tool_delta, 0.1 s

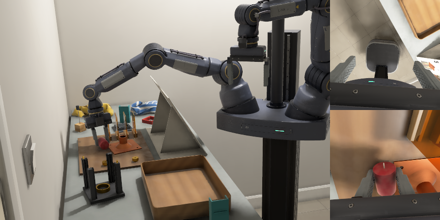R -314 665 1722, 12 98 -17, 91 -4 41, 39. L 264 346 1394, 0 100 0, -89 0 45, 110. Base. Camera 700, -2 30 96, 100 6 0

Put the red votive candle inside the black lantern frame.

R494501472500500500490 L500500500500500500500 B500500500
